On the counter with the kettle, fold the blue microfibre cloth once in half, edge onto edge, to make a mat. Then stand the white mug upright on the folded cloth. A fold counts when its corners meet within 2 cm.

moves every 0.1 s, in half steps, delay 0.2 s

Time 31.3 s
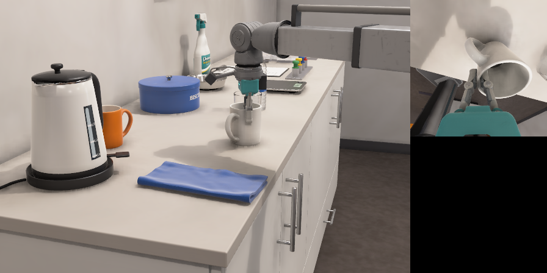C517 R526580553500600500490500599005e544531537

R500458500e502460500
R500458500e502460500
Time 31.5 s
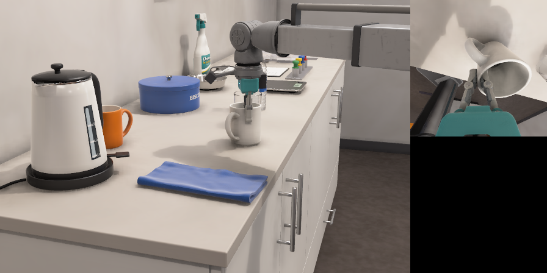C517 R526578553500600500490500599005e544528537

R500470500e502472500
hold
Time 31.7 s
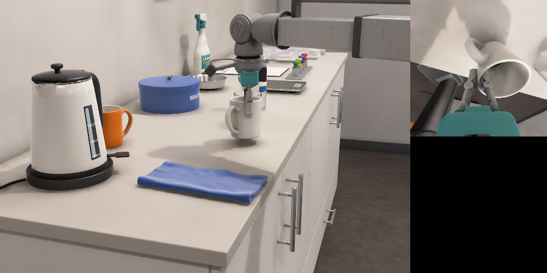C517 R526573553500600500490500599005e544523537

hold
R493500477
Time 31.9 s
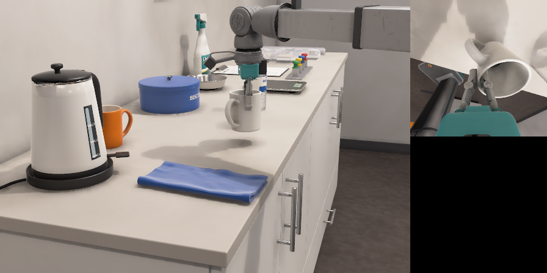C517 R526570553500600500490500599005e544522537

R483498450
R472498426
